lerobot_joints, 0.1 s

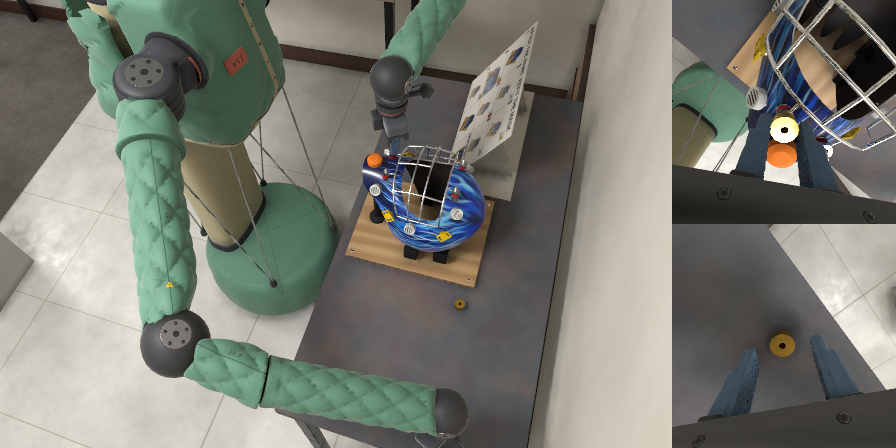R joints 78 56 -99 74 88 -70 -141, 861 -557 762, 0 0 -100, -34 -94 0, 48. L joints 99 27 -98 126 -86 82 134, 546 -42 1019, 0 0 -100, 59 -81 0, 24. Torso joints 674. Base. Camera 881 -822 2044, -30 44 -85, 90 43 -10
{"right_j1.pos": 77.9, "right_j2.pos": 56.1, "right_j3.pos": -98.5, "right_j4.pos": 74.2, "right_j5.pos": 87.9, "right_j6.pos": -69.7, "right_j7.pos": -140.9, "right_grip.pos": 44, "left_j1.pos": 99.2, "left_j2.pos": 27.3, "left_j3.pos": -98.1, "left_j4.pos": 125.7, "left_j5.pos": -86.2, "left_j6.pos": 81.9, "left_j7.pos": 133.7, "left_grip.pos": 22, "t1.pos": 674.1, "forward.pos": 0.0, "left.pos": 0.0, "turn_left.pos": 0.0}

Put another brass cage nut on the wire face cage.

{"right_j1.pos": 78.0, "right_j2.pos": 55.6, "right_j3.pos": -99.9, "right_j4.pos": 73.8, "right_j5.pos": 88.4, "right_j6.pos": -68.5, "right_j7.pos": -140.8, "right_grip.pos": 44, "left_j1.pos": 99.1, "left_j2.pos": 27.3, "left_j3.pos": -98.1, "left_j4.pos": 125.6, "left_j5.pos": -86.2, "left_j6.pos": 81.9, "left_j7.pos": 133.7, "left_grip.pos": 0, "t1.pos": 674.5, "forward.pos": 0.0, "left.pos": 0.1, "turn_left.pos": 0.0}
